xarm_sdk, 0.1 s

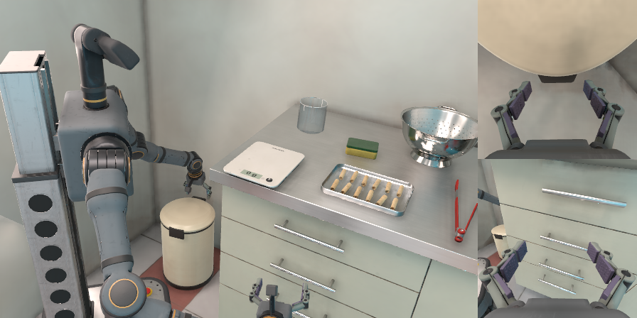R 482 -389 720, 49 87 -7, 87 -48 13, 106. L 434 554 383, 15 24 -96, -84 54 0, 94. Camera 123 -1144 1543, 25 84 -49, 96 -26 5
right.set_servo_cartesian([481.6, -388.9, 719.7, 119.2, -81.5, 121.4])
right.set_gripper_position(850)
left.set_servo_cartesian([433.5, 554.2, 382.5, 179.9, 16.2, -122.7])
left.set_gripper_position(754)

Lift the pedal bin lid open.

right.set_servo_cartesian([481.2, -389.0, 719.6, 118.6, -81.5, 122.0])
left.set_servo_cartesian([436.5, 558.7, 360.8, 179.8, 16.5, -122.7])
